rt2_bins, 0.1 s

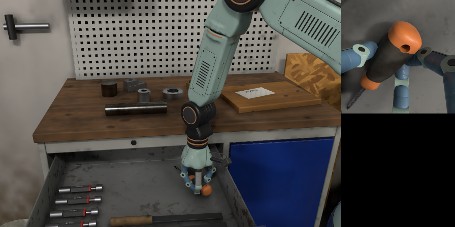R 439 -40 20, 0 0 -100, 32 95 0, 21, tips 0 -36 146, 13 8 142, 0 6 144. Camera 10 625 607, 57 -72 -40, -78 -62 0

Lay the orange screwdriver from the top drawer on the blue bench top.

0 128 129 132 128 128 128 243 128 128 128 128 128 128 128 128 128
